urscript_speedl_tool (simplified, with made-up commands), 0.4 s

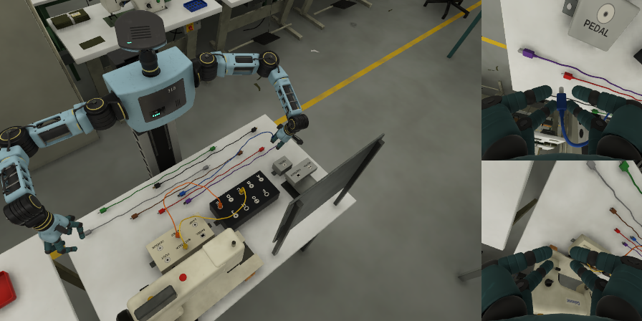R -501 1009 332, 25 97 -8, 30 0 95, 20, tips 19 -19 109, 19 18 108, -19 21 131, -19 -21 131. L 246 1172 913, -26 93 28, -54 10 -84, 23, tips 19 20 109, 19 -20 109, -19 -13 129, -19 14 130. Base. Camera 1306, 5 83 56, 100 -6 0

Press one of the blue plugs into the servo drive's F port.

right: speedl(in_tool([0.000, 0.000, 0.000, 0.00, 0.00, 0.00]), a=5)
right: rq_move(208)
right: set_thumb([0.000, 0.000, 0.000])
right: set_index([0.000, 0.000, 0.000])
right: set_middle([0.000, 0.000, 0.000])
right: set_ring([0.000, 0.000, 0.000])
left: speedl(in_tool([0.020, 0.088, -0.046, 0.16, -0.12, 0.62]), a=5)
left: rq_move(202)
left: set_thumb([0.000, 0.000, 0.000])
left: set_index([0.000, 0.000, 0.000])
left: set_middle([0.000, 0.000, 0.000])
left: set_ring([0.000, 0.000, 0.000])
set_base([0.000, 0.000, 0.000])
